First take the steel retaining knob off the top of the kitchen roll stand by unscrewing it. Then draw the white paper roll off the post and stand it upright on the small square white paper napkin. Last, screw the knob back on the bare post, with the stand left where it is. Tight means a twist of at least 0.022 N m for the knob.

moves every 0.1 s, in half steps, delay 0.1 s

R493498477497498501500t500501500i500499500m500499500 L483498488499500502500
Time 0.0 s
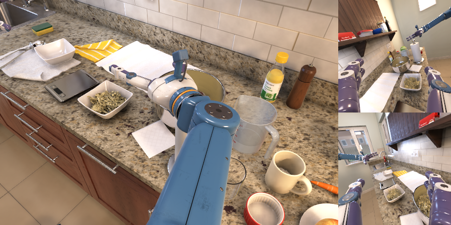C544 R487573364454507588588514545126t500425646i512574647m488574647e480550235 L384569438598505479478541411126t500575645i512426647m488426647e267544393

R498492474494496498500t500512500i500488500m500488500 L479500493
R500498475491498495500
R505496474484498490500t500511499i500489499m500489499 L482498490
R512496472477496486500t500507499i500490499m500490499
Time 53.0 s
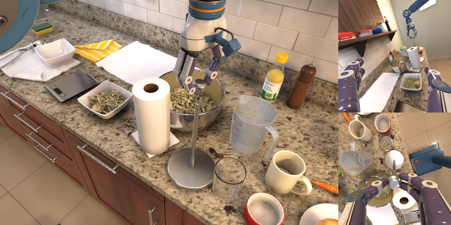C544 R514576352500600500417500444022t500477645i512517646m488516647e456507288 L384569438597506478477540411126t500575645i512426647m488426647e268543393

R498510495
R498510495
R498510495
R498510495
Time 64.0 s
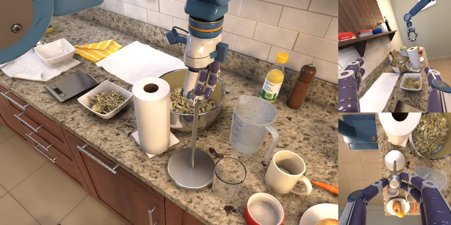C544 R514584352500600499565501576023t500478645i512518646m488517646e457508289 L384569438597506478477540411126t500575645i512426647m488426647e268542393

R495498496500614500500
R495498496500614500500
R497498497500616500500
R498498495500616500500
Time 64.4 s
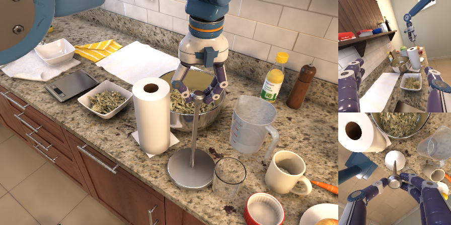C544 R514584352499600499600501503023t500478645i512518646m488517646e458508289 L384569438597506478477540411126t500575645i512426647m488426647e268542393

R498498495500614500500
R498498495499618497500
R497498497499614497500
R497498497500616500500
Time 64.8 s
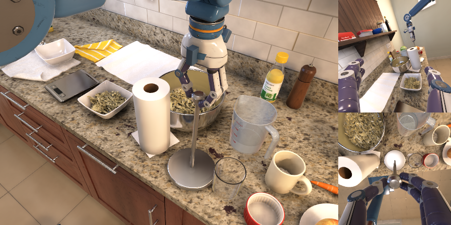C544 R514584352499600499570500428023t500478645i512519647m488517646e458508288 L384569438597506478477540411126t500575645i512426647m488426647e268542393

R499498496500616500500
R499498496500616500500
R498498495501614498500
R498498495501608498500
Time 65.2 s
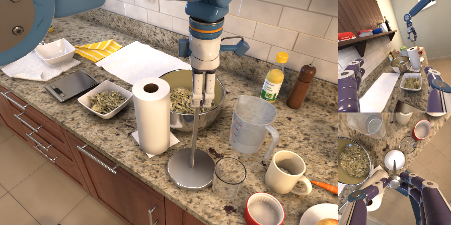C544 R514585352499600500495500400023t500478645i512519647m488517646e458508288 L384569438597506478477540411126t500575645i512426647m488426647e268542393

R499498496500570500500
hold
R498498495500504500500
hold
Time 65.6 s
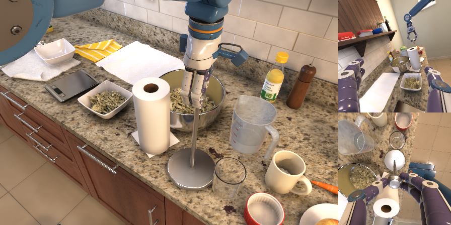C544 R514585352499600501455500411023t500478645i512519647m488517646e458508288 L384569438597506478477540411126t500575645i512426647m488426647e268542393

Rt500509497i500492497m500494498
R498498495500498500500t500503499i500497499m500498499
R498498495500496500500t500499500i500501500m500501500
R498498493500492500500t500497500i500503500m500503500
R498498493500484500500t500495500i500505500m500505500
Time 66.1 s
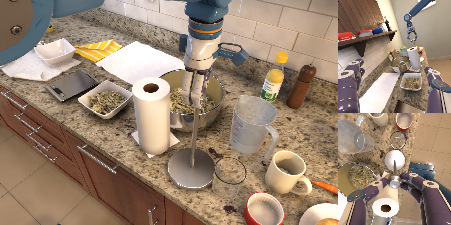C544 R514585352499600501457500410026t500477645i512520647m488519647e458508288 L384569438597506478477540411126t500575645i512426647m488426647e268542393

R498498493500454500500t500494500i500507500m500509500
R498498495500424500500t500496500i500505500m500507500
R498498495500408500500t500499500m500504500
R498498493500404500500
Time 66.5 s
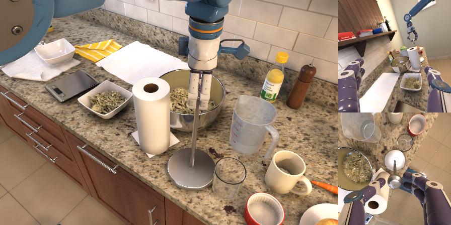C544 R514585352499600500495500400038t500471645i512526647m488527647e458508288 L384569439597506478477540411126t500575645i512426647m488426647e268542393

R498498493500402500500
R498498493500404500500
R498498495500404500500
R498498495500404500500
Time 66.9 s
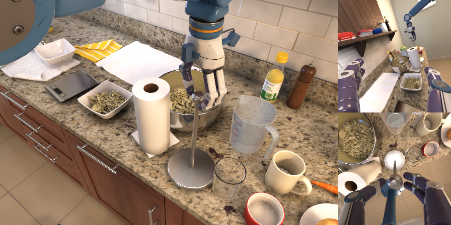C544 R514585352499600500561500421038t500472645i512527647m488527647e458508288 L384569439597506478477540411126t500575645i512426647m488426647e268542393

R498498495500402500500
R498498493500408500500
R498498493500444500500
hold
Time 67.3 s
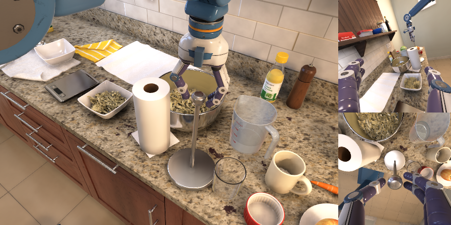C544 R514585352500600499597500476038t500472645i512527647m488527647e458508289 L384569439597506478477540411126t500575645i512426647m488426647e268542393

hold
hold
Rt500505500i500494500m500495500
R498498495500500500500
Rt500505500m500495500
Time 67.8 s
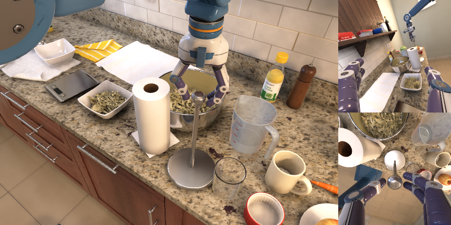C544 R514585352500600499598500479034t500474645i512525647m488525647e458508289 L384569439597506478477540411126t500575645i512426647m488426647e268542393

R498498493t500505500i500494500m500495500
Rt500505500i500494500m500495500
Rt500499500i500494500m500495500
R498498493500516500500t500503499i500498499m500498499
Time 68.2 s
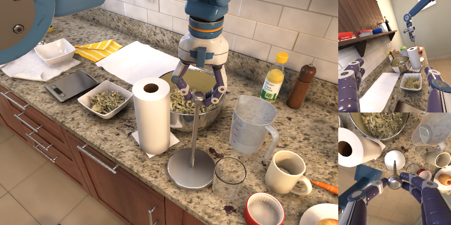C544 R514584352499600499598500479025t500478646i512519647m488521647e458508289 L384569439597506478477540411126t500575645i512426647m488426647e268542393

R498498493500540500500t500508497i500495498m500495498
R498498495500558500500t500514496i500492497m500492497
R496498494500564500500t500515495i500491497m500491497
R498498493501566498500i500490496m500490497
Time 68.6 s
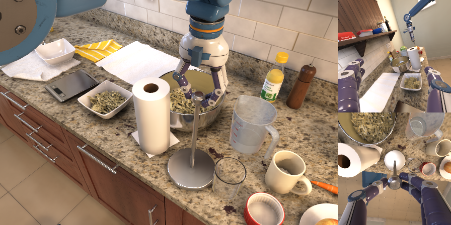C544 R514585352499600499587500451023t500479645i512518647m488520647e458508289 L384569439597506478477540411126t500575645i512426647m488426647e268542393

R498498493501566498500
R498498493500556500500
R498498493500538500500
R498498493500526500500
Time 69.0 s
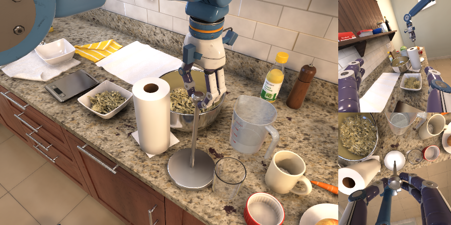C544 R514585352499600500559500420023t500479645i512518646m488519646e458508288 L384569439597506478477540411126t500575645i512426647m488426647e268542393

R496498492500522500500
R496498492500520500500
R498498493500520500500
R496498492500520500500
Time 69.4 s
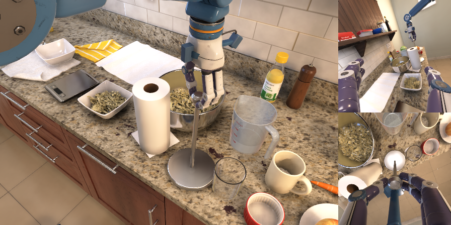C544 R514585352499600500546500411023t500479645i512518646m488519646e458508288 L384569439597506478477540411126t500575645i512426647m488426647e268542393

R496498492500520500500
R496498492500522500500
R498498495500522500500
R496498494500518500500
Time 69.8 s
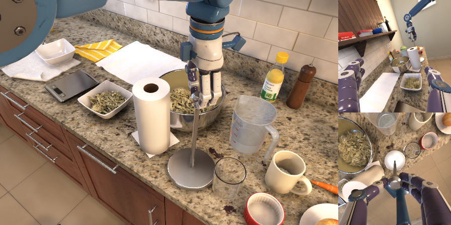C544 R514585352499600500533500405022t500479645i512518646m488519646e458508288 L384569439597506478477540411126t500575645i512426647m488426647e268542393

R496498494500512500500
R496498492500508500500
R496498494500508500500
R496498494501508498500
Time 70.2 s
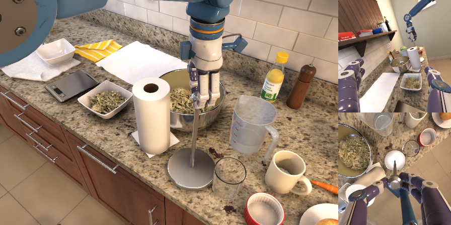C544 R514585352499600500525500403022t500479645i512518646m488519646e458508288 L384569439597506478477540411126t500575645i512426647m488426647e268542393

R496498492501508498500
R496498492500508500500
R498498495500508500500
R498498495500506500500
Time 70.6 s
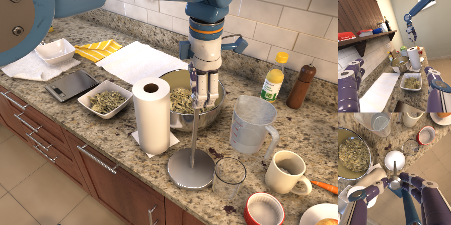C544 R514585352499600500520500402022t500479645i512518646m488519646e458508288 L384569439597506478477540411126t500575645i512426647m488426647e268542393

R496498492500506500500
R496498494500508500500
R496498494500500500500 L482498490
hold
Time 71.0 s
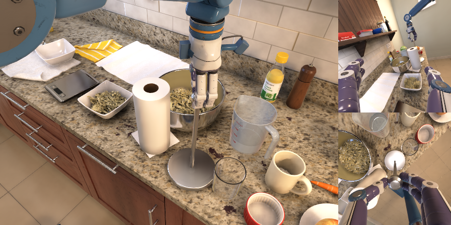C544 R514585352499600500516500401022t500479645i512518646m488520647e458508288 L384569439597506478477540411126t500575645i512426647m488426647e268542393

hold
L482498490
hold
Ri500490497
R496498494500502500500t500506498i500495499m500495499
R496498494500504500500t500499500i500501500m500501500
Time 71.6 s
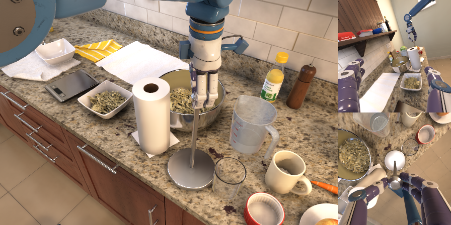C544 R514585352499600500518500402022t500479645i512518646m488519647e458508288 L384569439597506478477540411126t500575645i512426647m488426647e269542393

R498498495500506500500t500498500i500502500m500502500
R498498495500508500500t500496500i500504500m500504500
R496488494t500488500i500513500m500511500
R496472494500500500500t500477500i500527499m500524499
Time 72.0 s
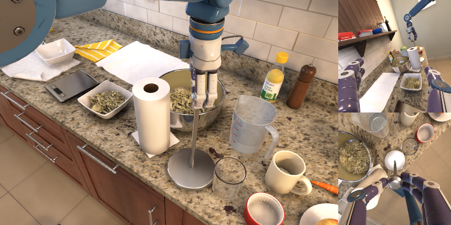C544 R514585352499600500514500401029t500476645i512522647m488523647e458508288 L384569439597506478477540411126t500575645i512426647m488426647e269542393

R496444494501496498500t500472500i500532499m500529499
R496418492501494498500i500523500m500522500
R491412490507496492500i500511500
R487426487513498481500
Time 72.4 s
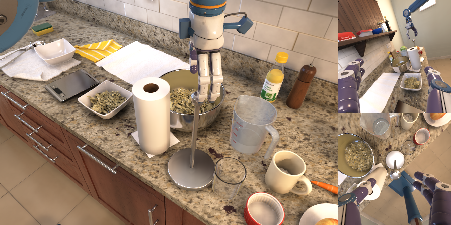C544 R514572352500600501517501401086t500449646i512552647m488550647e455506288 L384569439597506478477540411126t500575645i512426647m488426647e269542393

R486442485515500480500
R488460485512500483500
R493478489508500490500
hold
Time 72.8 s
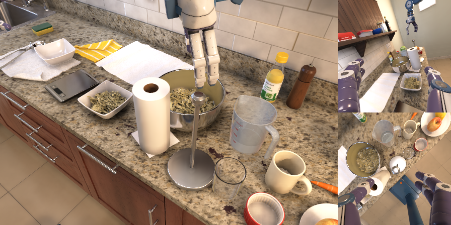C544 R512561350513599510518508402089t500446646i512553647m488552647e448501279 L384569438597506478477540411126t500575645i512426647m488426647e269542393

hold
hold
hold
hold
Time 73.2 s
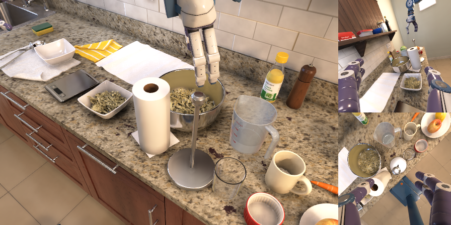C544 R512561351514598511518508402089t500446646i512553647m488552647e447500278 L384569439597506478477540411126t500575645i512426647m488426647e269542393

hold
R496498492
hold
hold
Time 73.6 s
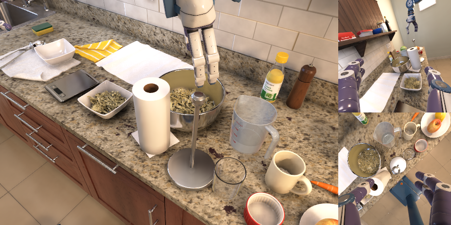C544 R512561350514598511518508402089t500446646i512553647m488552647e447500278 L384569439597506478477540411126t500575645i512426647m488426647e269542393

hold
hold
hold
hold
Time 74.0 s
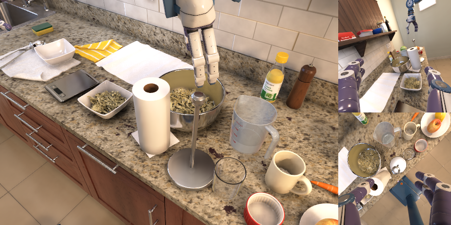C544 R512561350514598511518508402089t500446646i512553647m488552647e447500277 L384569439597506478477540411126t500575645i512426647m488426647e269542393

hold
hold
hold
hold
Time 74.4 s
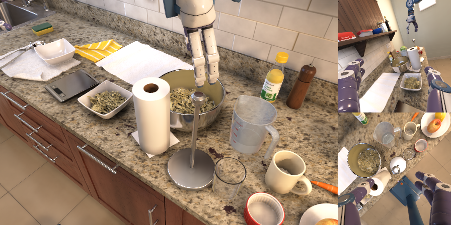C544 R512561350514598511518508402089t500446646i512553647m488552647e447500277 L384569439597506478477540411126t500575645i512426647m488426647e269542393

done
